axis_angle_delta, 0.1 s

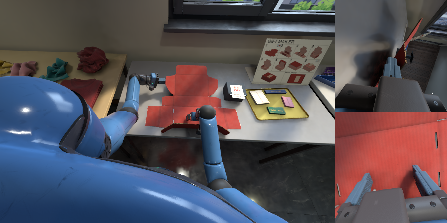R 515 37 779, 34 17 -93, 44 -90 0, 93. L 690 321 826, 60 -74 -30, 14 -27 95, 0. Base. Camera 89 30 1477, 48 23 -85, 43 -90 0

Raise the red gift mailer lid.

right position: 0.1 0.1 -1.2; rotation: -0.61 0.39 0.69 0.6; gripper: 9.4
left position: -0.8 -1.8 0.8; rotation: -0.73 -0.04 -0.68 3.7; gripper: 0.1
base: 0.0 0.0 0.0
